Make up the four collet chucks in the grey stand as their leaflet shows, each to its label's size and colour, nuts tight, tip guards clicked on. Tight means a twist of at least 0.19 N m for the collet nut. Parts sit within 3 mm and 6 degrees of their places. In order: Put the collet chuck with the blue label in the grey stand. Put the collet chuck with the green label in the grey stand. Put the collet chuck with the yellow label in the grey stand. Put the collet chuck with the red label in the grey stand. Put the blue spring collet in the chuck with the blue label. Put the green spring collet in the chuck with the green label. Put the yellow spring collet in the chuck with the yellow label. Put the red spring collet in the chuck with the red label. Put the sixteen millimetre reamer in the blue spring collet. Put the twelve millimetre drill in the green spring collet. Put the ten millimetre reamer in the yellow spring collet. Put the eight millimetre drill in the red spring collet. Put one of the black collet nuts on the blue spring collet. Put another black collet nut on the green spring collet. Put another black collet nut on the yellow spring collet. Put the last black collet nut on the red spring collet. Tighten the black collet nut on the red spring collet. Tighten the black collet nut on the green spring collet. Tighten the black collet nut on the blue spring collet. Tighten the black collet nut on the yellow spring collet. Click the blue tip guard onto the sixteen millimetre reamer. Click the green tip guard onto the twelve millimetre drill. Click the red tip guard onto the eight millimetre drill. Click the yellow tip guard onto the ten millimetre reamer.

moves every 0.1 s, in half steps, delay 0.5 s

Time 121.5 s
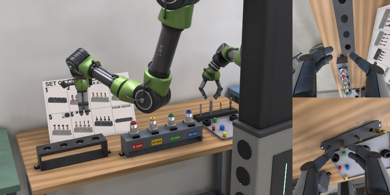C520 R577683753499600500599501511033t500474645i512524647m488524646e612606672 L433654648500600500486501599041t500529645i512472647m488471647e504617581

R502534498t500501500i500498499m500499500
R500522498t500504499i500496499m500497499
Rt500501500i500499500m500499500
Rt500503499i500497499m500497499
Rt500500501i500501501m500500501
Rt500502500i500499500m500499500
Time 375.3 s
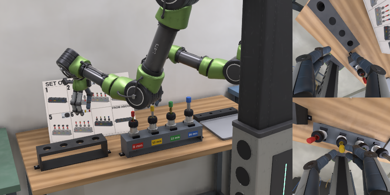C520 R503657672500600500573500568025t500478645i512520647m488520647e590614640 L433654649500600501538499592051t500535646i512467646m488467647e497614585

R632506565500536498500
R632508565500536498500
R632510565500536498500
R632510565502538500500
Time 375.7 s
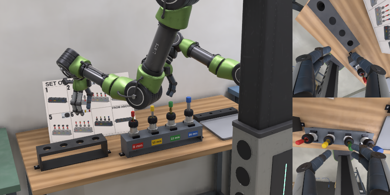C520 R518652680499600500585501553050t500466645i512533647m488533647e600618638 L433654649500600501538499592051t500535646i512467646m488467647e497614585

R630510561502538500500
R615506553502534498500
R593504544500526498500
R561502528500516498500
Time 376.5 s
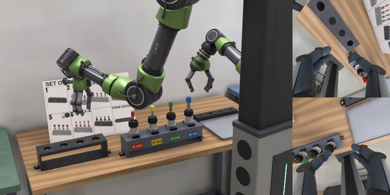C520 R559654701499600500599501514050t500466645i512533647m488533647e617621630 L433654649500600501538499592051t500535646i512467646m488467647e497614585

hold
hold
hold
hold
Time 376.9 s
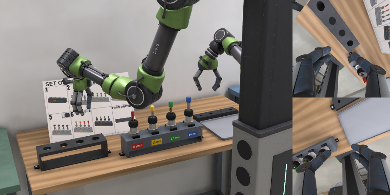C520 R567654705499600500600501507050t500466645i512533647m488533647e618621629 L433654649500600501538499592051t500535646i512467646m488467647e497614585

hold
hold
hold
hold
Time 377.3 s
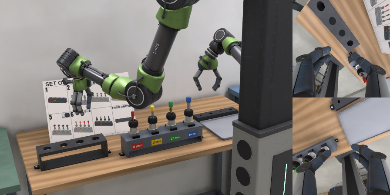C520 R567654704500600500600500507050t500466645i512533647m488533647e618621629 L433654649500600501538499592051t500535646i512467646m488467647e497614585

hold
hold
hold
hold
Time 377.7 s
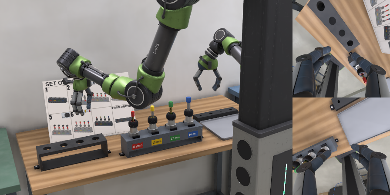C520 R567654705500600500600500507050t500466645i512533647m488533647e618621629 L433654649500600501538499592051t500535646i512467646m488467647e497614585

done
